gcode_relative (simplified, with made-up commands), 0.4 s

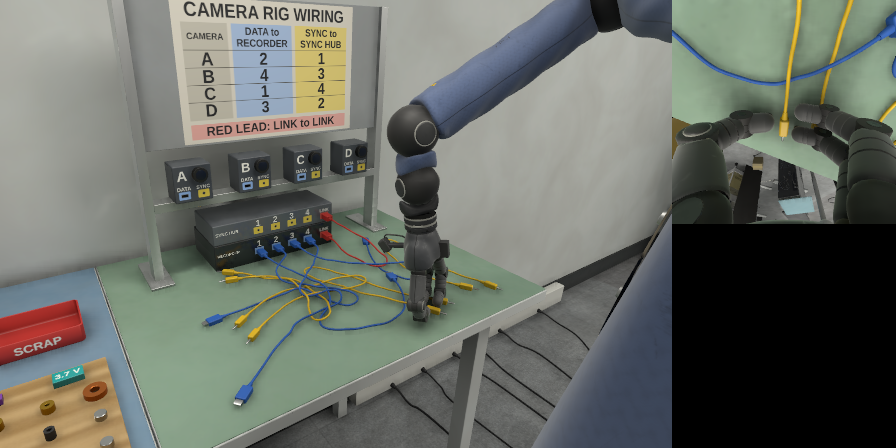R 600 -227 805, -11 -12 -99, 54 -84 4, 22, tips 0 -23 158, 15 21 160, -15 21 160. Base. Camera 63 336 1296, 78 -50 -38, -53 -85 2

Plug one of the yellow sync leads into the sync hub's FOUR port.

G91 G1 X-0.7 Y-1.3 Z2.2 A0.0 B0.0 C0.0 S7.5
M100 (thumb) 0.0 5.0 0.0
M100 (index) 0.0 -6.6 -0.2
M100 (middle) 0.0 -7.7 -0.9
